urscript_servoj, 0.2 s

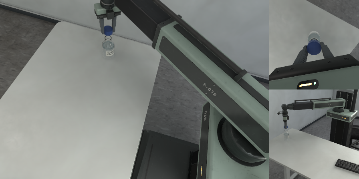R joints 37 212 0 -90 -164, 636 -436 191, 0 0 -100, -79 -61 0, 45. Torso joints 668. Camera 391 243 854, 3 -50 -86, -96 -26 11
servoj([0.6395, 0.212, 0.0006, -1.5743, -2.8649])
rq_move(150)
set_torso([0.668])

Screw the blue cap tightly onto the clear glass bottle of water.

rq_move(153)
set_torso([0.639])
